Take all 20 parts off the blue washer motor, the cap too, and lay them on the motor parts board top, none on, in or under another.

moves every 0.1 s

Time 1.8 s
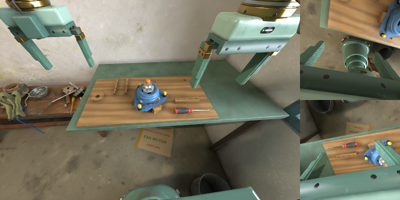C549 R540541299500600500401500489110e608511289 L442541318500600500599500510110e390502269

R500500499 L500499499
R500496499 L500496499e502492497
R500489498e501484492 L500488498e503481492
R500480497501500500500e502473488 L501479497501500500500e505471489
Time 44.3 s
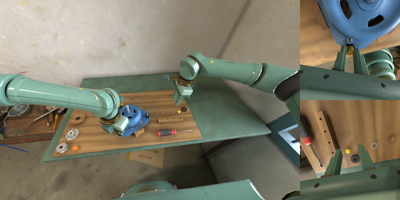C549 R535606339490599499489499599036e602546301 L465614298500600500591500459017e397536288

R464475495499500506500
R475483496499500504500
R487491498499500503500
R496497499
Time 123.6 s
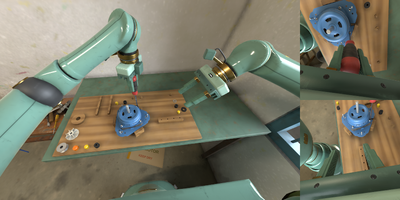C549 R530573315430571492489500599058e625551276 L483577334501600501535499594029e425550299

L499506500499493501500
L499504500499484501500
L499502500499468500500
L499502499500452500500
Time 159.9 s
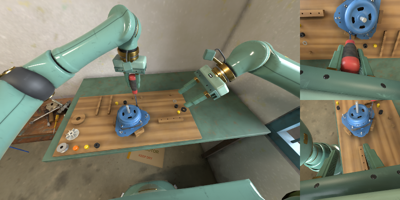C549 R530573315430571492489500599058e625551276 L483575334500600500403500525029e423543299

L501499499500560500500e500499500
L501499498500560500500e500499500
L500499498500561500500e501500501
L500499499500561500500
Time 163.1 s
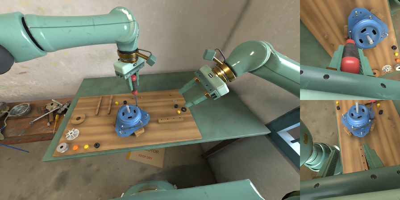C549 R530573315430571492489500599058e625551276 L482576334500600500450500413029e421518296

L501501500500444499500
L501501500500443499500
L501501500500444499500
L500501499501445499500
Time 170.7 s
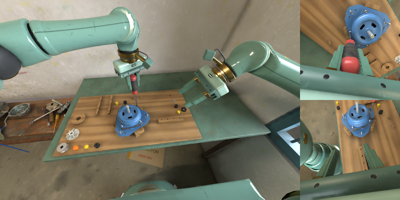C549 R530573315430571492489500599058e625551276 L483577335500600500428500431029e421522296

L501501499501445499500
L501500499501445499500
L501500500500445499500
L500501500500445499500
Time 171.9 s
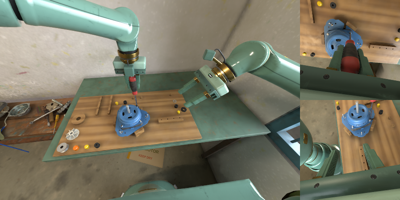C549 R530573315430571492489500599058e625551276 L483577334500600500600500508029e430499289

L501501500500445500500
L501501500500446499500
L501500500501446499500
L501500500501445500500
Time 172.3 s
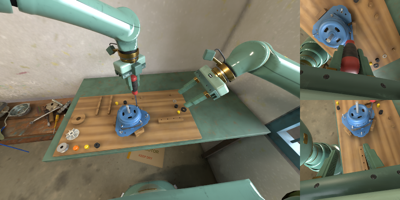C549 R530573315430571492489500599058e625551276 L483577334500600499570501571029e437493286

L502501500501445500500
L501501500501450500500
L500501500501468499500
L500501500500488499500
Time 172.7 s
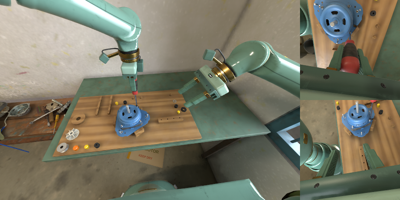C549 R530573315430571492489500599058e625551276 L483577334499600500502501600029e439491284

hold
hold
L501494500501508499500e493502502
L500489500501517499500e483507505
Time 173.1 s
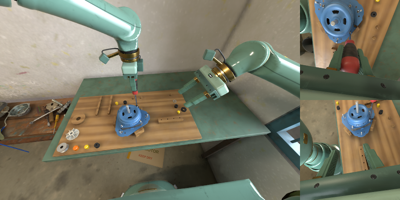C549 R530573315430571492489500599058e625551276 L483577334499600499498501600029e438492285

L499491500500533499500e470521512
L496497501500546500500e465536519
L491499506500552500500e471536517
L487499508500553500500
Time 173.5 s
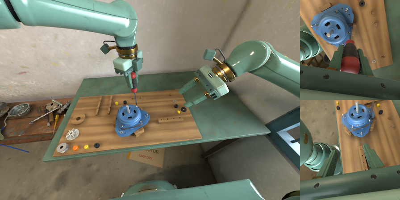C549 R530573315430571492489500599058e625551276 L481574335500600500558500582029e426503291

L485500506500553501500
L482500505500553501500
L478500502500553500500
L476500499500553500500
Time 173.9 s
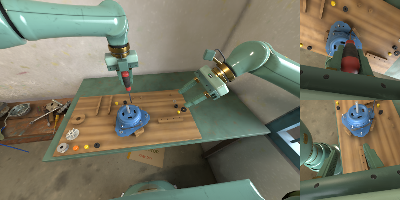C549 R530573315430571492489500599058e625551276 L474574338500600500599500516029e417513292

L476500494500553501500
L478500489499553501500
L482500486499553501500
L485501485500554500500
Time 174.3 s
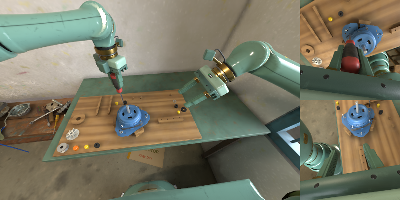C549 R530573315430571492489500599058e625551276 L464574334500600500581500441029e406520291

L489502485500553500500
L493502486499553501500
L496502490499554501500
L498502493500550501500
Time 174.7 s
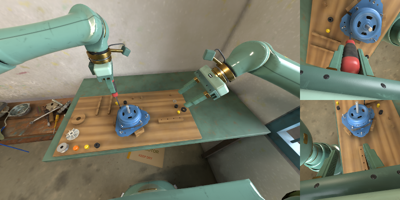C549 R530573315430571492489500599058e625551276 L461575329500600500515500401029e400528289

L499502496500531500500
L500500498500511500500
L500499500
hold
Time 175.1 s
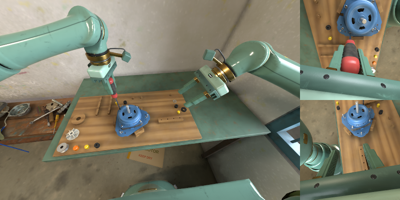C549 R530573315430571492489500599058e625551276 L461575328500600500487500401029e400531289

hold
hold
L500501500
L500504500
L500507501
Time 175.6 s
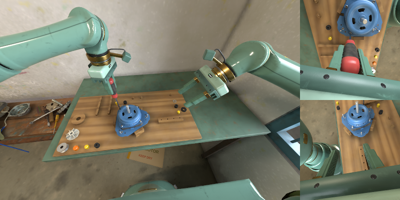C549 R530573315430571492489500599058e625551276 L460576329500600500487500401029e400532289

L500509500
L500508500500497500500
L500506500500490500500
L500503500500478499500
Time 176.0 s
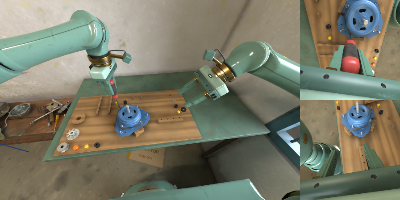C549 R530573315430571492489500599058e625551277 L460577329500600501490501400029e400532290

L500502500500465499500
L500502499500457499500
L501501499500455500500
L501501499500455500500
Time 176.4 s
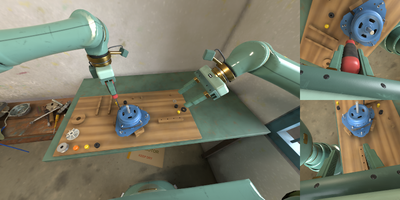C549 R530573315430571492489500599058e625551276 L461577329499600500548501412029e400525289

L501501499500454499500
L500501499500454499500
L500501499500454499500
L501501500500464499500
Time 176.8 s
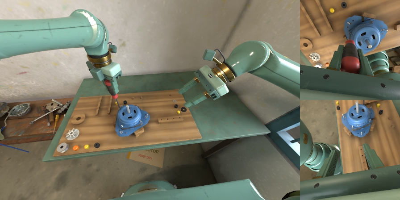C549 R530573315430571492489500599058e625551276 L460577329500600500593500462029e401518287

L501501500500482500500
hold
hold
L500501499500500499500
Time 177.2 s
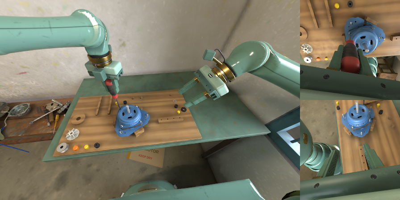C549 R530573315430571492489500599058e625551276 L461577329499600500597501477029e401516287

L500498500500504500500
L500495500500510500500
L500495499500521500500
L500497499500534500500
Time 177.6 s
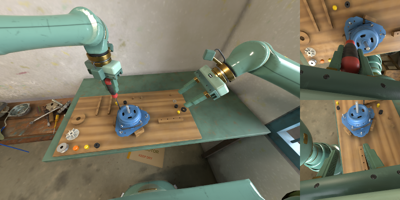C549 R530573315430571492489500599058e625551276 L461576329500600500593500462029e401517287

L500499500500543500500
L499500501500545500500
L499500500500545500500
L500499500500545501500
